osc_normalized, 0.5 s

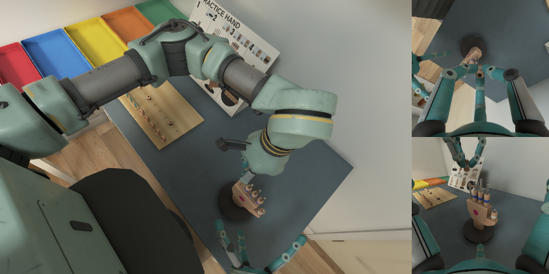R 357 -147 164, 76 64 0, 56 -66 -50, 142, tips 0 -109 127, 96 55 129, -96 55 129. L 421 -39 240, 0 0 -100, 26 97 0, 11, tips 0 12 147, 11 -7 146, -13 -8 147. Base. Camera 199 -54 690, 38 29 -88, 75 -65 11

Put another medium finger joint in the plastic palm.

[0.000, 0.000, 0.000, 0.000, 0.000, 0.000, -1.00, 0.000, 0.000, 0.000, 0.000, 0.000, 0.000, 0.000, 0.000, 0.000, -0.003, -0.048, -0.119, -0.005, 0.001, 0.008, 1.00, -0.006, 0.000, 0.002, 0.006, 0.005, 0.006, 0.008, 0.005, -0.001, 0.000, 0.000, 0.000]
